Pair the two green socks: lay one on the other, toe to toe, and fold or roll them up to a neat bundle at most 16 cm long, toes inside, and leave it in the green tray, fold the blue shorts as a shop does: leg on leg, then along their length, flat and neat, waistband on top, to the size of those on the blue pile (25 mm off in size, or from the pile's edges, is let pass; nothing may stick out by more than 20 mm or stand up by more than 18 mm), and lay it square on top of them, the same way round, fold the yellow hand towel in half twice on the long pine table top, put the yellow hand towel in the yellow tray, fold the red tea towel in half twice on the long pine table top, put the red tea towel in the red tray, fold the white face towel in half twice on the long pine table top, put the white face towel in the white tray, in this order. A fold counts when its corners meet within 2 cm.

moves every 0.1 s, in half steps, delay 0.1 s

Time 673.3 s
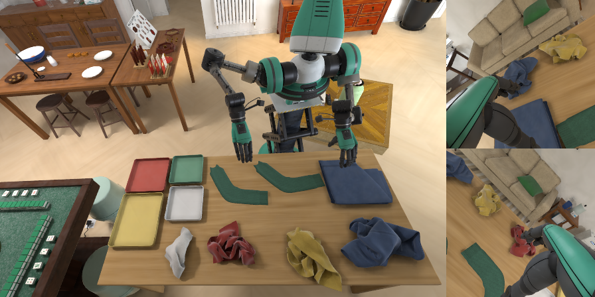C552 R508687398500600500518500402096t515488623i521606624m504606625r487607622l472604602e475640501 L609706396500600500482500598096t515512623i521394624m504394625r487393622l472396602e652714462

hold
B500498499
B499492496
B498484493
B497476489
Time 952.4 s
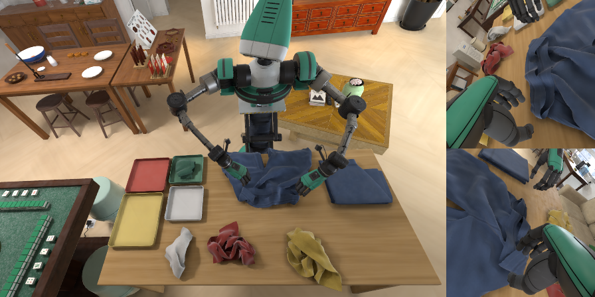C552 R500745395500600500593500464040t515519624i521574625m504574625r488575621l472577609e427673465 L578745378499600501595500532041t515481624i521425625m504426625r488425621l473423609e642692456

hold
hold
R502508495t500497500i500503500m500503500r500503500l500503500 L497508497t500503500i500497500m500497500r500497500l500497500
R506514493 L494514496
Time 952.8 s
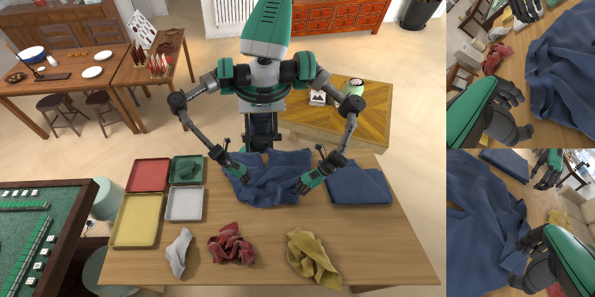C552 R500744396500600500593500464040t515519624i521574625m504574625r488575621l472577609e427673465 L578744378499600500595501532041t515481624i521425625m504426625r488425621l473423609e642692456

R514526491 L486524492r500498500
R518540485 L482536487
R520552480 L479550484
R518558478 L479556484
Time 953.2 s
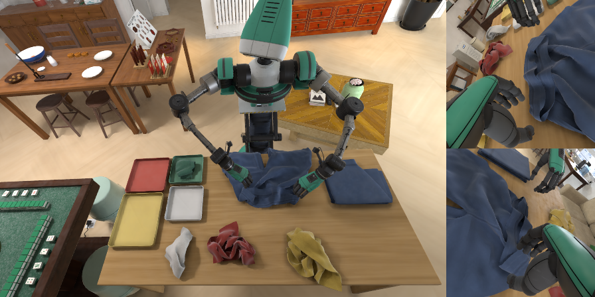C552 R503750394500600500593500464046t515517624i521577625m504577625r488578621l472579609e430676462 L575749376499600500595500532046t515484624i521423625m504423625r488422621l473420609e639694454

R513554484 L486554490
R508550493 L492548496499498498500
R504544499e515516490 L497542499
R501540502 L498540501
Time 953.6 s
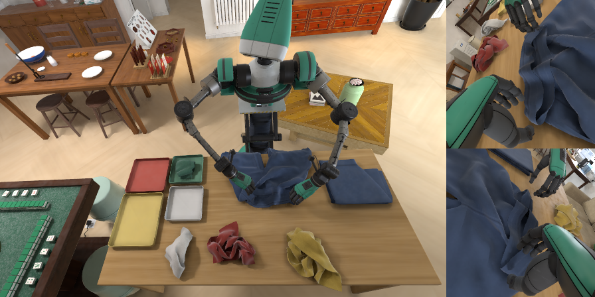C552 R506762390500600500593500464046t515516624i521577625m504577625r488578621l472580609e435682458 L572761374500600501594500533046t515484624i521423625m504423625r488422621l473420609e633699452

R498532501 L500532500
R501526502 L500526500
R500516500 L500516500
R500510500 L498508501
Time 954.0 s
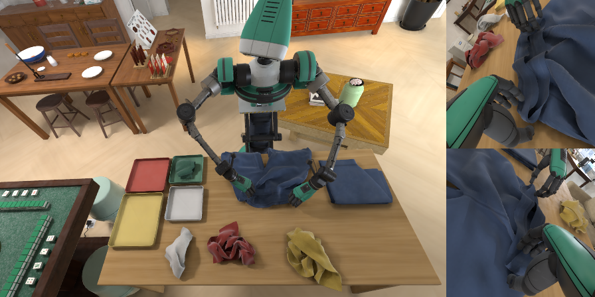C552 R506769390500600500593500464046t515516624i521577625m504577625r488578621l472580609e437685457 L572768374500600501594500533046t515484624i521423625m504423625r488422621l473420609e631701452

L500502500
Rm500500501 Lm500500501
hold
Rr499500501
Rt500501500 Li500501500m500501500
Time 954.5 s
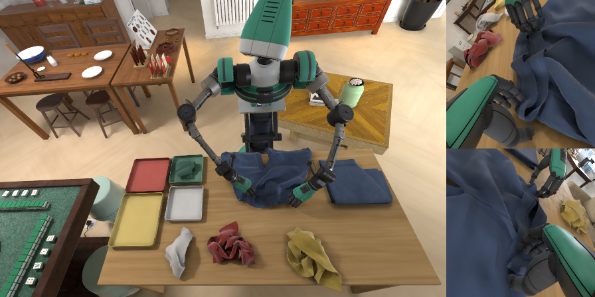C552 R506770390500600499593499464046t515516624i521577625m504577625r488578622l472580609e437686457 L572769374500600500594500533047t515484624i521423625m504422626r488422621l473420609e630702452

Rt500505500i500496500m500495500r500495500l500495500 Lt500495501i500505500m500506500r500505500l500504500
hold
Rt500505500m500495500r500494500 Lt500495500i500505500m500506500r500505500l500504500
Rt500504500i500496501m500495500r500495500l500495500 Lt500495500i500505500m500506500r500505500l500504500
Rt500504500m500495500r500495500l500495500 Lt500495500i500505500m500506500r500505500l500504500
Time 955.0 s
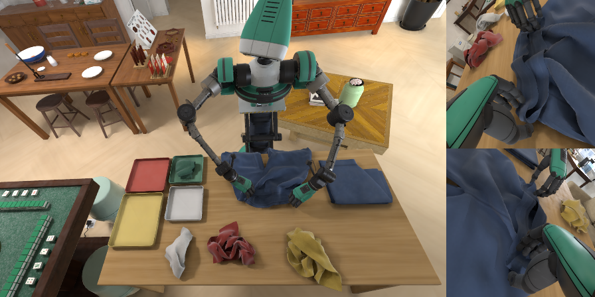C552 R506770390500600499593500464037t515521624i521574625m504572625r488573622l472575609e437686457 L572769374500600500594500533036t515479625i521428625m504428626r488427621l473424609e630702452

Rt500504500i500496500m500495500r500495500l500495500 Li500505500m500506500l500504500
R500500500t500504500i500493500m500495500r500495500l501495500 Lt500495500i500505500m500506500r500505500l500504500
Rt500504500m500495500r500495500l501495500 Lt500495500i500505500m500506500r500504500l500505500
R502500499t500504500i500495500m500495500r500495500l500494500 Lt500494500i500506500m500506500r500504500l500505500
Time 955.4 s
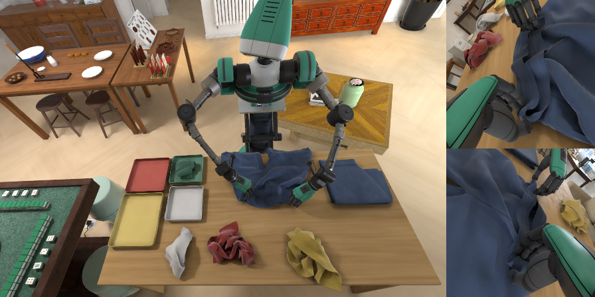C552 R506770390500600500593500464027t515525624i521568626m504566626r488567622l472568609e437686457 L572769374500600500594500533025t515474625i521434626m504435626r488433621l473429609e630702452

Rt500505500i500494500m500494500r500495500l500495500 L497500499t500494500i500506500m500507500r500505500l500505500
R502498499t500505500i500494500m500494500r500495500l500495500 Lt500495500i500506500m500507500l500505500
Rt500505500i500494500m500494500r500495500l500494500 L497500499t500494500i500506500m500507499r500505500l500506500
R502500499t500505500i500493500m500494500r500495500l500494500 Lt500494500i500506500m500507499r500505500l500506500
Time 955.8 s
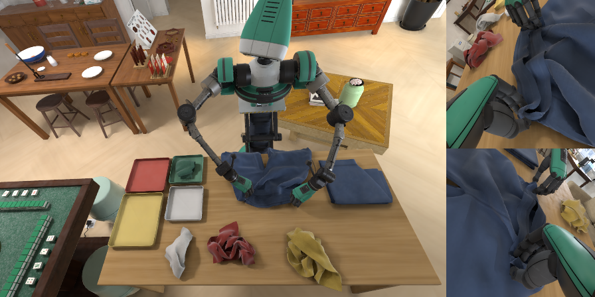C552 R506770390500600500593500464015t515530625i521561626m504560626r488561622l472562609e437686457 L572769374500600500594500533011t515468625i521441626m504442626r488439621l472436609e630702452

Rt500505500i500493500m500494500r500495500l500494500 Lt500494499i500507499m500507499r500505500l500506500
Rt500506499i500493499m500494499r500494500l500494500 Lt499493499i500507499m500506499r500505500l500506500
Rt500506500i500493499m500493499r500494500l500494500 Lt499493499i500506499m500507499r500505500l500506500
Rt500506500i500493499m500494500r500494500l500494500 Li500505499r500505500l500506500
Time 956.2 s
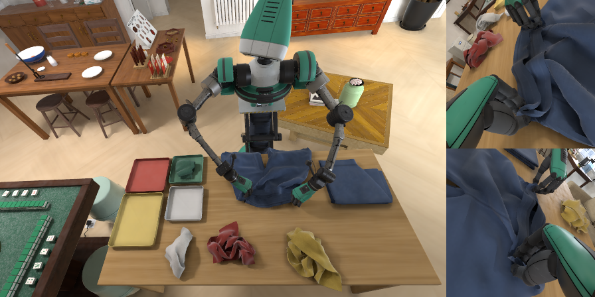C552 R506770390500600500593500464004t515535625i521553626m504554626r488555622l472554610e438686456 L571769374500600500594500533001t516464625i521447626m503448626r488445622l472443610e630702452

Rt500506500m500494500r500494500 Lt499498499i500506499r500505500l500506500
Rt500505499i500496499m500498499r500494499 Lt500488496i499506498m501505497r500506500l501505500
Rt502521493i499489496m500493496 Lt502474490i498513495m502508496
Rt504534485i498483492m501490494 Lt504462482i498518491m502511494
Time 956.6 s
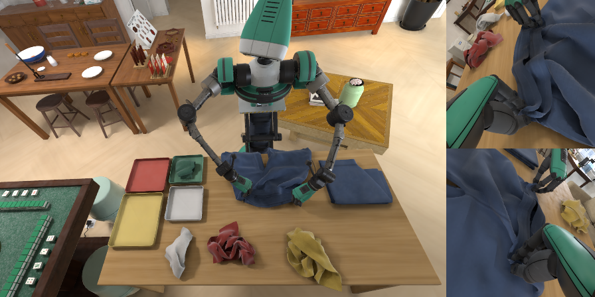C552 R506770390500600500593500464002t515534626i522551626m504551627r487549622l472549610e438686456 L571769374500600500594500533000t516464625i521449626m503450626r487451622l472450610e630702452

Rt505541479i497478489m501487493 Lt504460480i498520490m501512493
Rt505540480
hold
hold
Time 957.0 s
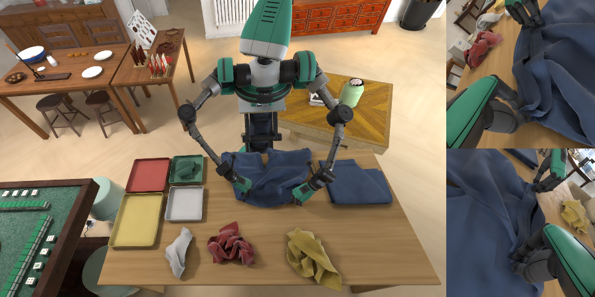C552 R506770390500600500593500464000t515536625i521551626m506551626r487548622l472549610e438686456 L571769374500600500594500533000t516462625i521448626m508450626r488453622l473451610e630702452

R499496498 L500496500
R499492496 L499492498m497512493
R495486493 L502486495
R492480490r500499500 L504480494
R491472486 L508474493
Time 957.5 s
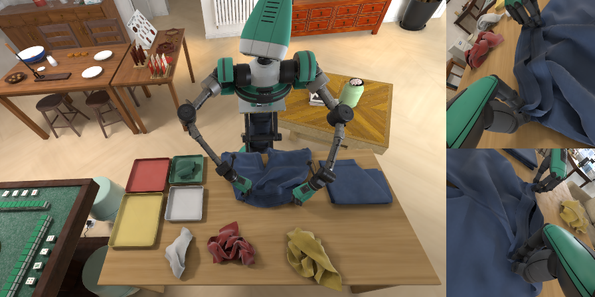C552 R506768389500600500593500464000t515536625i521551626m506551626r487548621l472549610e437685456 L572768373500600500594500533000t516462625i521448626m505450626r488453622l473451610e630701452

R490466485 L508470493
R487464483 L509466490
R487466483 L509466490e508482493
R491470486e500484496 L508470493e509482495
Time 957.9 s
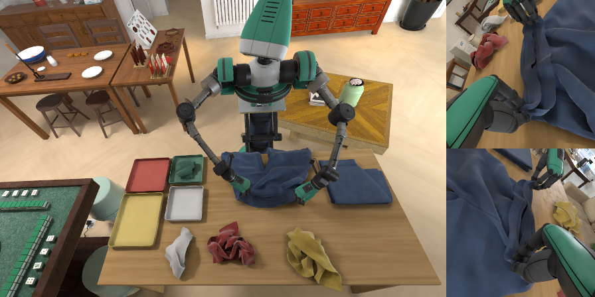C552 R504762386500600500593500464000t515537625i521551626m506551626r487547622l472549610e437683456 L573762371500600500594500533000t516461625i521447626m504450626r488453622l473451610e631699451

R493476488 L506476493
R495482491 L504482494
R497490497 L503490497
hold
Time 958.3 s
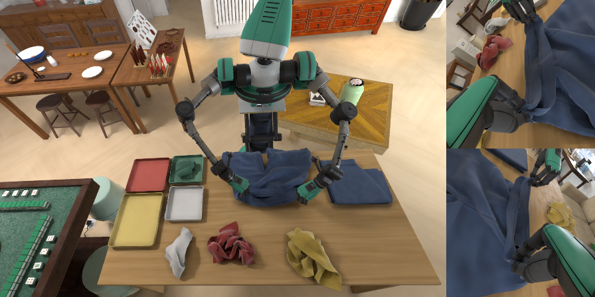C552 R502757383500600500593500464000t515537625i521551626m506551626r487547622l472549610e436681456 L575757370500600500594500533000t516461625i521447626m504450626r488453622l473451610e632696450

hold
hold
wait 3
R499494496500502500500 L502494499
R497486491500504500500 L505486496499496503500
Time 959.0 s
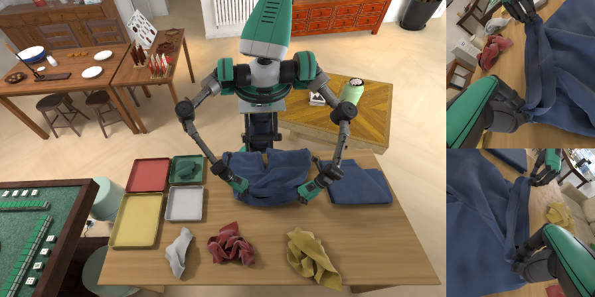C552 R502756383500600500593500464000t515537625i521551626m506551626r487547622l472549610e436680456 L575756370500600500594500533000t516461625i521447626m504450626r488453622l473451610e632696450

R492476479499508498500 L508474488499492503500
R489468470499512496500 L511468483499488503500
R486464463499516496500 L511464479498484505500
R483464455496518495500 L512466476496482506500
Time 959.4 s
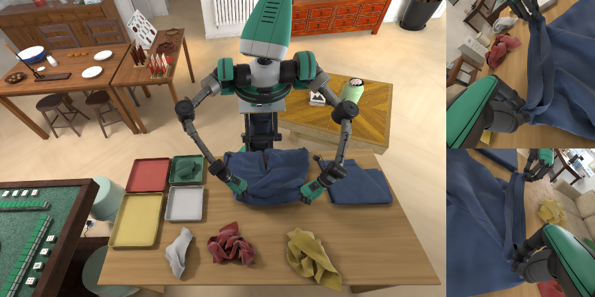C552 R500751378502600499591498458000t515537625i521551626m506551627r487547622l472549610e436679456 L576751367498600499592502539000t516461625i521447626m504450626r488453622l473451610e633695450

R486470452496520495500 L513472472496480506500
R488478451496520495500 L512478470498480505500
R489486453496520495500e513496489 L510488469498480505500
R491496454496520495500e515498488 L508494469496480506500
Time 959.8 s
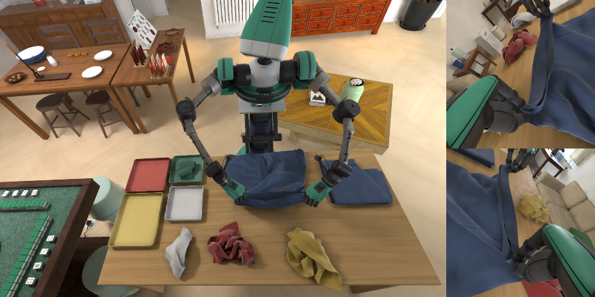C552 R497745368506600496584493446000t515537625i521551626m506551627r487547622l472549610e438678454 L579745361494600497585507552000t516461625i521447626m504450626r488453622l473451610e634693450

R493506453493520494500e519506487 L507506467496482506500
R496516455493520494500e522514485 L509516467496482506500
R495524453494520496500e526518484 L506524466493480505500
R498534456494518496500e530524482 L504534466493480505500
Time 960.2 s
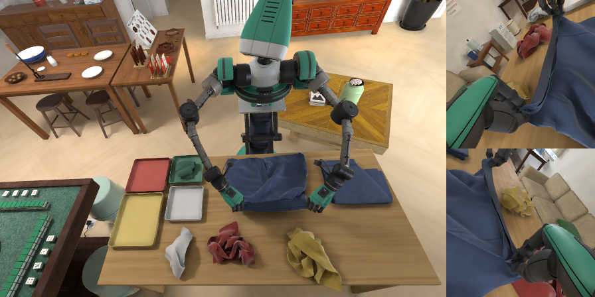C552 R496747358509599492575488435000t514537625i521551626m506552627r487547622l472549610e442679451 L580747354490599493576512563000t515461625i521447626m504450626r488453622l473451610e632694449

R498536460494516496500 L503536469495484504500
R498534467495514498500 L503532473494486502500
R498528477496512500500 L504526482496490501500
R500518487497508499500 L503516490498494501500
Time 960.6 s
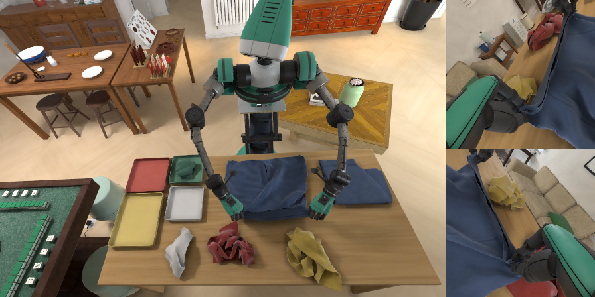C552 R496755350511599488567484427000t514537625i521551626m506552627r487547622l472549610e449685448 L580754347488599488568517571000t515461625i521447626m504450626r488453622l473451610e627697448

R500508494 L501508497
hold
hold
hold
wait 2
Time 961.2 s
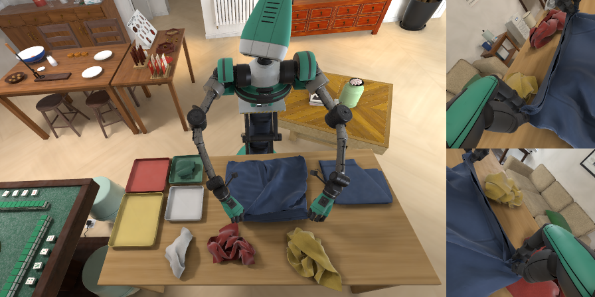C552 R497756349511599487565483426000t514537625i521551626m506552627r487547622l472549610e451687447 L580756346488599488567517572000t515461625i521447626m504450626r488453622l473451610e626698447

hold
R499502496 L501500497498498501500
R497504493498504501500 L502504493498496501500
R500510487497506499500 L502512489498494501500
R498516484497508499500 L501516487498492501500
R499524481499512498500 L502524482498490501500
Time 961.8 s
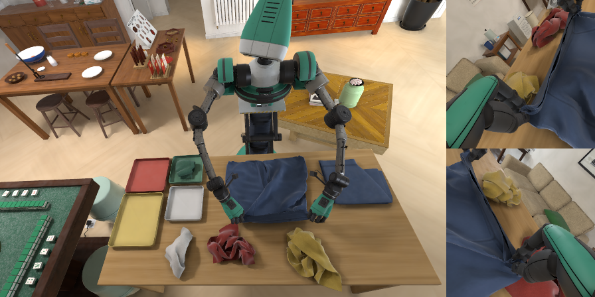C552 R497757347512598486563482425000t514537625i521551626m506552627r487547622l472549610e452688447 L580757345488598486565518574000t515461625i521447626m504450626r488453622l473451610e624699447

R499530479500514500500 L501528480500488500500
R499532479498512501500 L500532483500486500500
R497532482499512503500 L501532485499488498500
R499528485501510502500 L500532487499490498500
